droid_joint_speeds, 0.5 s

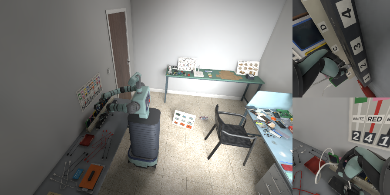R joints 75 22 -56 78 77 -55 88, 556 132 1024, -21 69 -69, 98 19 -11, 0, tips 14 34 90, 16 45 91, 5 38 54. L joints 87 6 -118 62 79 -110 95, 555 108 845, 13 90 -41, -98 18 8, 2, tips 13 -31 104, 17 -46 105, 4 -46 106. Torso joints 275. Base. Camera -353 1381 2147, 18 -81 -55, -98 -21 -1

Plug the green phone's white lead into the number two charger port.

[0.00, 0.00, 0.00, 0.00, 0.00, 0.00, 0.00, 1.00, 0.000, 0.000, 0.000, 0.000, 0.000, 0.000, 0.000, 0.000, 0.000, 0.00, 0.02, 0.03, 0.05, -0.02, 0.04, 0.06, 1.00, 0.000, 0.000, 0.000, 0.000, 0.000, 0.000, 0.000, 0.000, 0.000, 0.000, 0.000, 0.000, 0.000]
